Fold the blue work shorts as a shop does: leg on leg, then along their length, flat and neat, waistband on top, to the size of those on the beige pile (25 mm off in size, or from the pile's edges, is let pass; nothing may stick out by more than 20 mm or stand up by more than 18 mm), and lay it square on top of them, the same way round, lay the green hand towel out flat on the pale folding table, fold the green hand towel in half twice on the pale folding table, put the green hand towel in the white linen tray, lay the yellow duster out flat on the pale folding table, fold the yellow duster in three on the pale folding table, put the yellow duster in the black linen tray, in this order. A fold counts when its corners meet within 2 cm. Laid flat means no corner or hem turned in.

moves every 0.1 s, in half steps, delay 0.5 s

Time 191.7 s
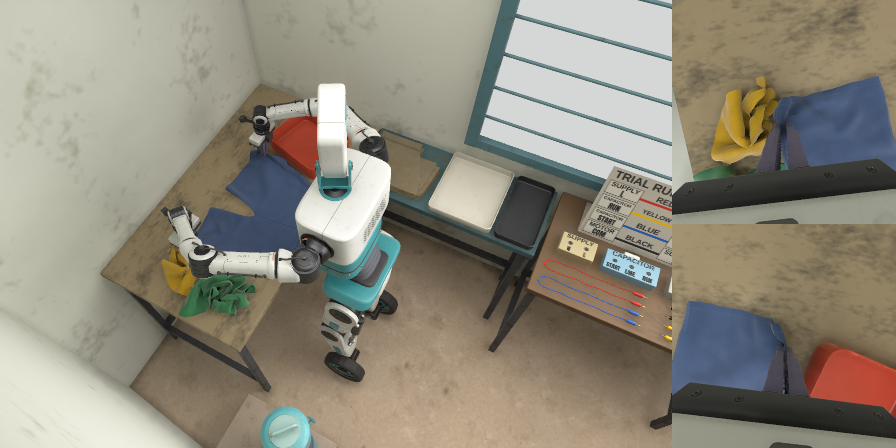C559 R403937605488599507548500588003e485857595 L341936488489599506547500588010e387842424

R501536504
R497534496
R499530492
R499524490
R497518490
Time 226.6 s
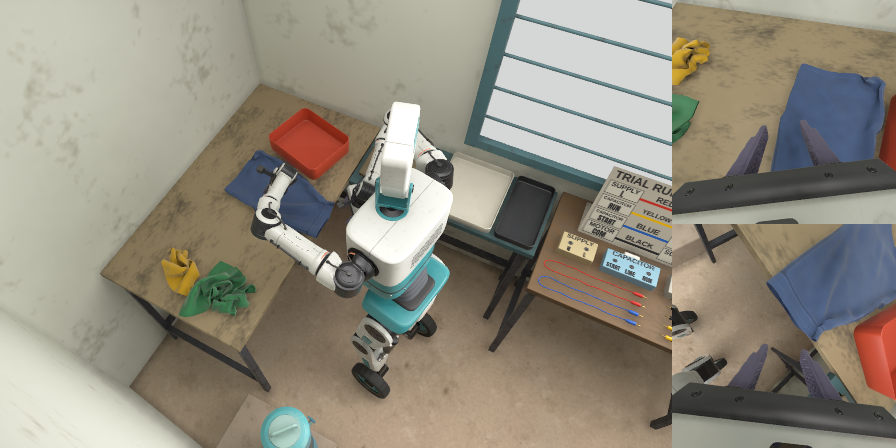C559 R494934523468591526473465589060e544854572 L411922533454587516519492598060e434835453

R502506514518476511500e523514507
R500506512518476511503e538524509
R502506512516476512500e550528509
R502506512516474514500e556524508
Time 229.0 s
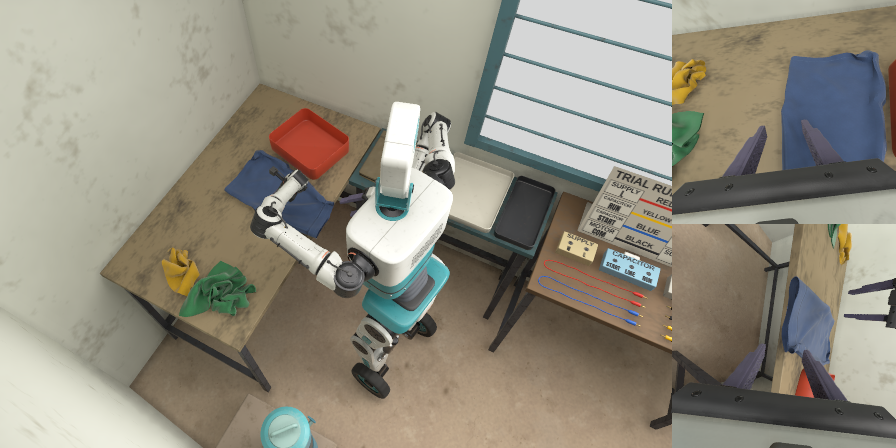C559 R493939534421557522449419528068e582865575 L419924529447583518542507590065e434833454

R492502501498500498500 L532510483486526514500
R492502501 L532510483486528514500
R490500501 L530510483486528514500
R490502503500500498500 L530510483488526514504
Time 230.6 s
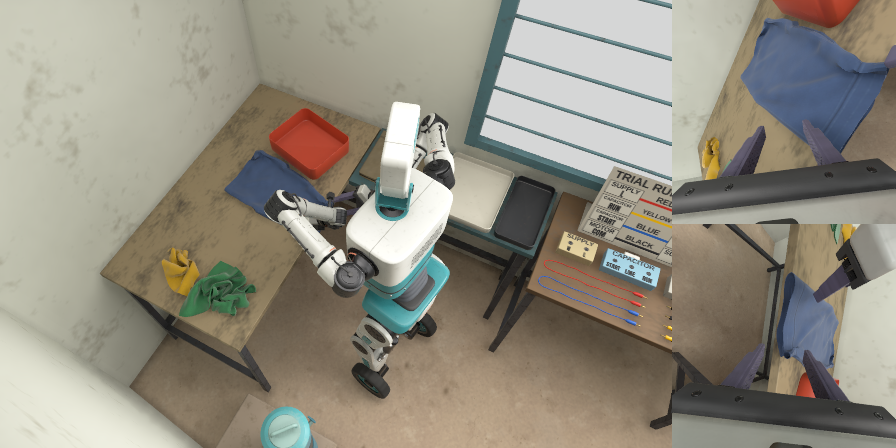C559 R485941536423561521446421530069e579866575 L447932514437567538577561519069e445831465

R492500501498500498505 L534510483486528514500
R492502503 L536510485486528514500e512522510
R492502503 L534512487486526514500e505532505
R490500503500500498497 L532510487488524512500e502532502
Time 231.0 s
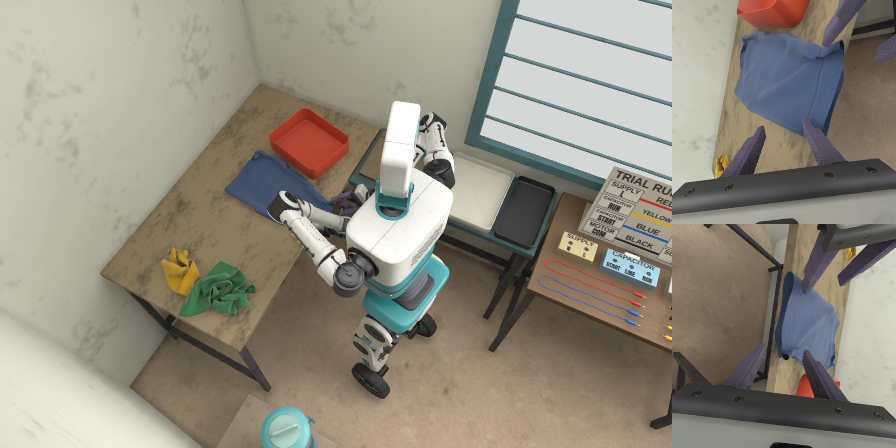C559 R483941537424562521445422530069e577866575 L454935511439565545572570497073e446836467

R494500501 L519506491493516507503
hold
hold
R500500500 L500500500500500500500
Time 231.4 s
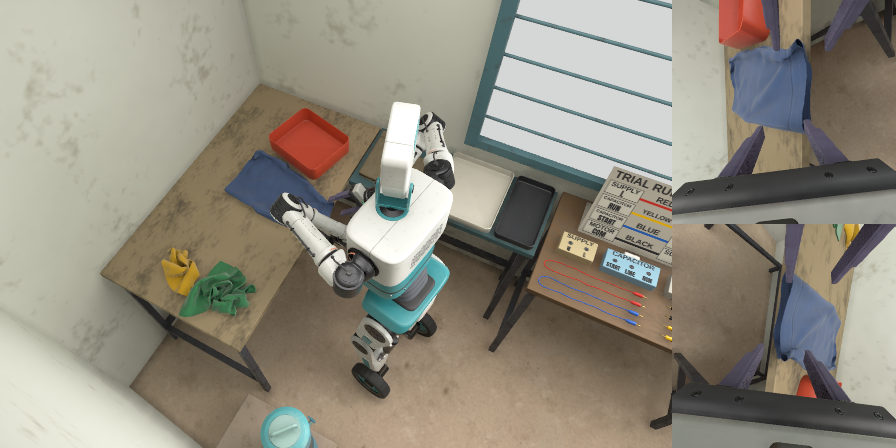C559 R482942537425563520444423530074e576865576 L462937508441564550561575476073e448841469

L500500500500500500496
hold
hold
L500500500500500500506
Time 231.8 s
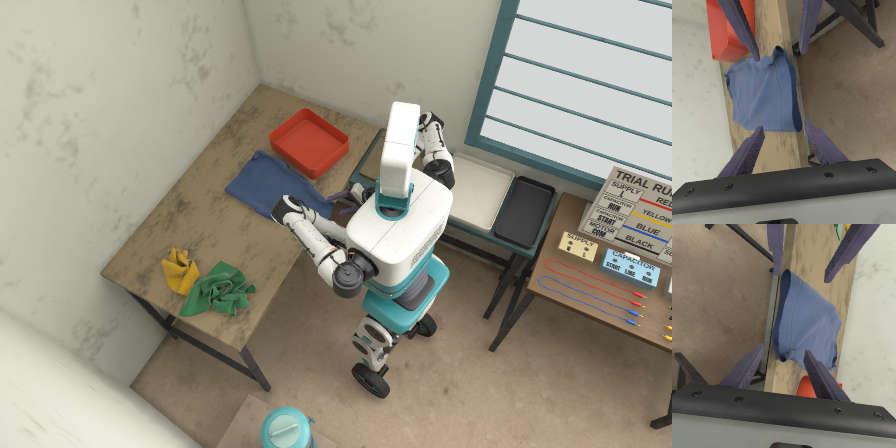C559 R481942537425563520444423531074e575865576 L464938506443563553556577469076e448843469

hold
hold
R487508496 L495516505
R477516493 L489532510
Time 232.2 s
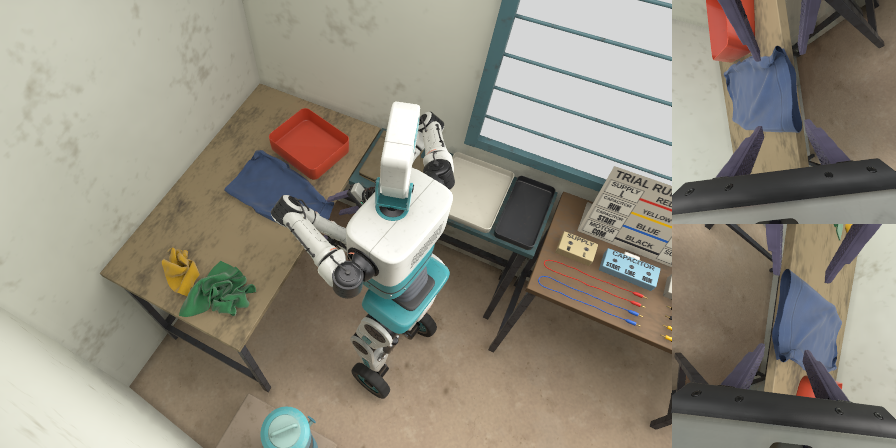C559 R481942537425563520444423530071e575865576 L464938506443563553556577469072e448843469

R475520494 L487538510e493538491
R477524495 L489538508e483544482
R479530497 L487540506
R482534501 L487540506
R488532502 L487534506
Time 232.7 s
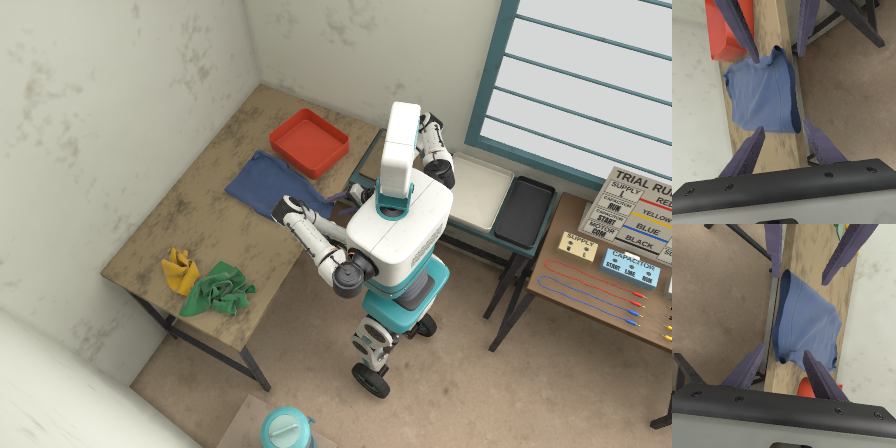C559 R478943537425563520444423530071e572866575 L463941507443563552556577469072e449845469

R492528503 L490528503
R499518510 L494518501
R509508517 L500510500
R511502523 L502506500
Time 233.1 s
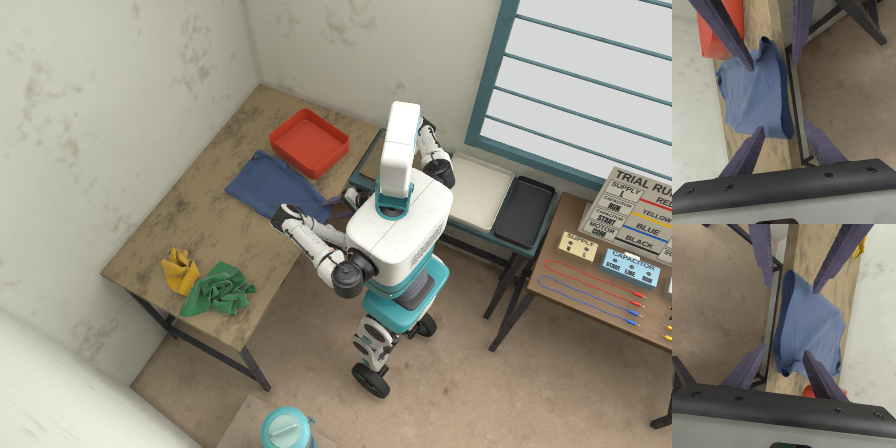C559 R474950536425563520444423530071e567870573 L460950509443563552556577469072e447853467

R511504521 L502504500
R506506513 L500504500
R503508506 L500506500
R502508502 L500506500
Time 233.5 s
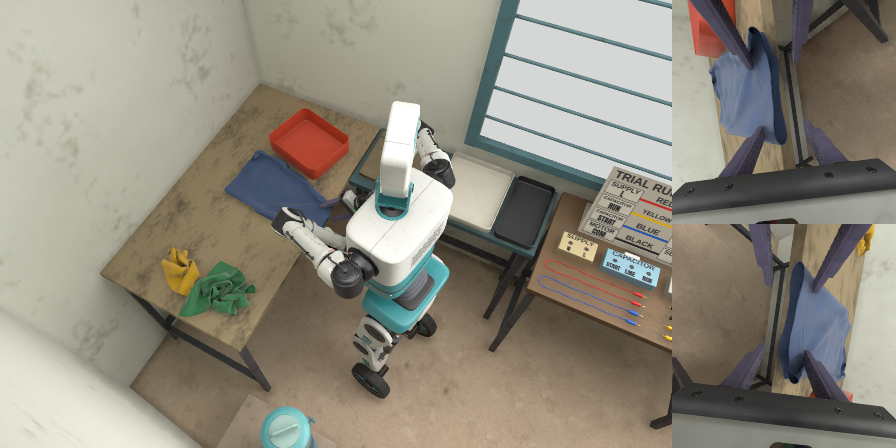C559 R473954538425563520444423531071e567872573 L459954510443563553556577469072e447856466

R502506500e494500501
R502504500500500500500
R502502500 L502502498
R506502497 L507502495
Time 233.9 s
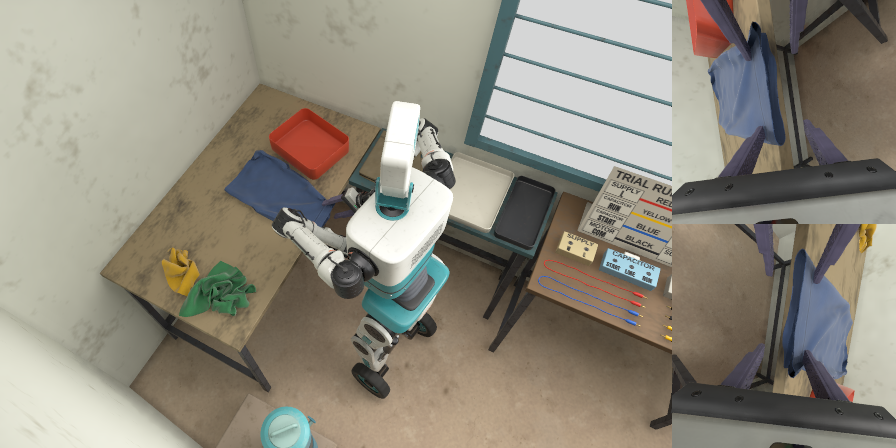C559 R475955541425563520444423530071e570871573 L459955510443563553556577469072e447857466

R509502495 L511504494
R513502494 L513504494
R515502494 L515502492
R517502493 L519502489
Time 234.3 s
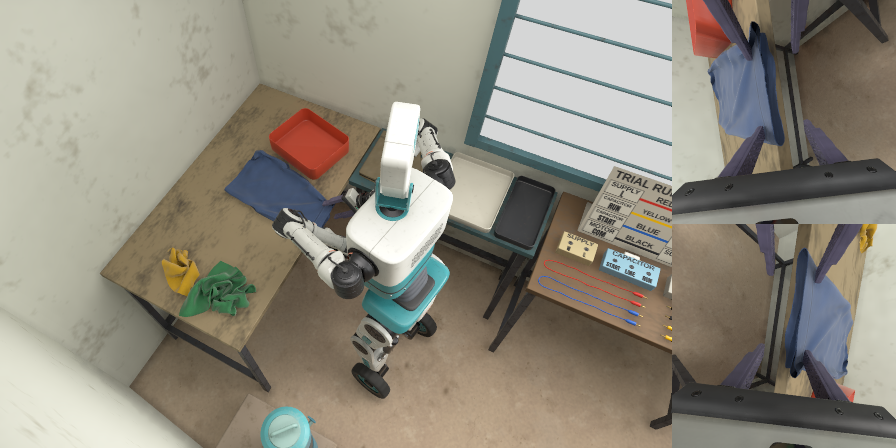C559 R475955541425563520444423530072e570871573 L459955510443563553556577469072e447858467

R517502491 L519502489
R511502494 L513502492
hold
hold
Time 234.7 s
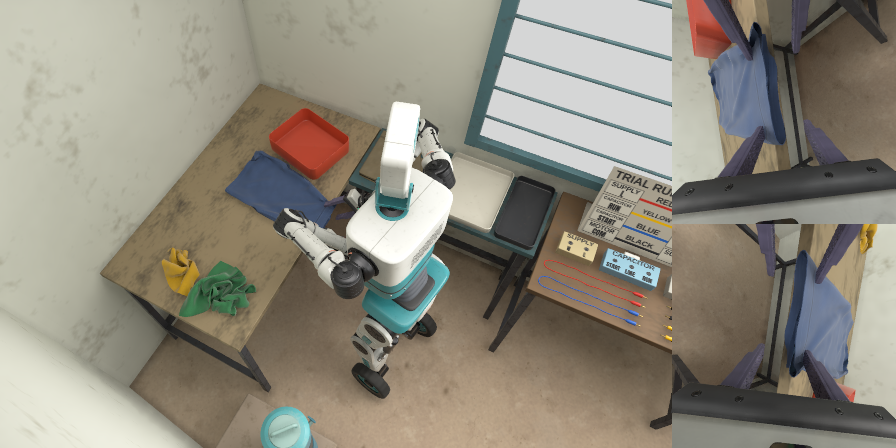C559 R478955540425563520444423530072e571872573 L461955509443563553556577469073e448859467

hold
hold
R500500500
R500498502500500500489 L500500500500500498488
